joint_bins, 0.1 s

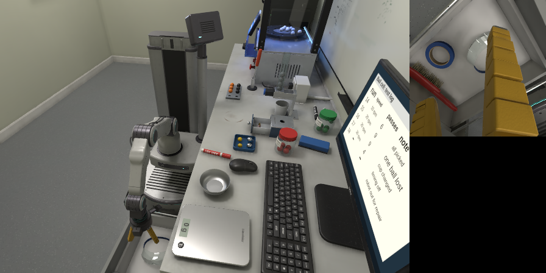R joints -5 55 83 42 27, 556 41 392, 0 0 -100, -39 -92 0, 101. Torso joints 47. Camera 1029 416 1397, -76 -16 -63, -20 98 0

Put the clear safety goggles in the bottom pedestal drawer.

done
